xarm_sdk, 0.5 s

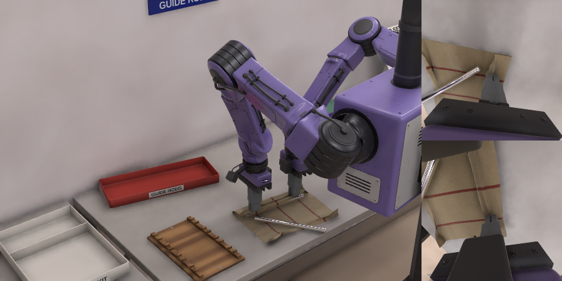R 381 -45 826, 1 0 -100, 97 -23 1, 2. L 412 95 826, 0 0 -100, 97 -24 0, 2. Base. Camera -582 1209 1815, 64 -61 -46, -70 -72 -2
right.set_servo_cartesian([381.4, -44.9, 826.1, 179.6, -0.2, 76.5])
right.set_gripper_position(14)
left.set_servo_cartesian([412.3, 94.7, 825.9, 179.8, 0.0, 76.2])
left.set_gripper_position(15)
base.move(0.0, 0.0, 0.0)

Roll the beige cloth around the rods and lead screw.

right.set_servo_cartesian([382.6, -45.7, 833.5, 179.6, -0.1, 76.5])
right.set_gripper_position(0)
left.set_servo_cartesian([413.9, 94.6, 832.5, 179.9, 0.1, 76.2])
left.set_gripper_position(0)
base.move(0.1, 0.0, 0.0)
